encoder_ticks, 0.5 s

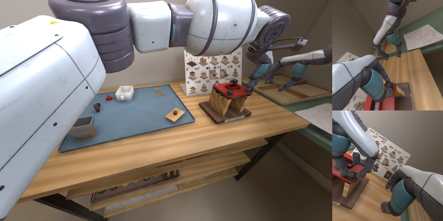R joints 138 89 -87 100 90 -62 7, 704 -590 166, 11 5 -99, 99 11 11, 45, tips 22 25 153, 29 90 155, 6 91 154. L joints 143 -10 -93 71 90 -57 31, 691 -450 169, 0 0 -100, -56 83 0, 10, tips 20 -37 153, 24 -79 155, 9 -56 86. Torso joints 279. Camera 263 -9 400, 78 -8 -62, -11 -99 0
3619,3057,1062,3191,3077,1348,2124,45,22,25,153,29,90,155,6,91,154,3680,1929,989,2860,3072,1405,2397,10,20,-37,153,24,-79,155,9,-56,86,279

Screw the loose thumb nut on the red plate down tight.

3619,3057,1062,3191,3077,1348,2124,45,22,24,153,29,90,155,6,91,154,3680,1929,989,2860,3072,1404,2396,0,12,-53,151,32,-63,152,9,-56,87,279
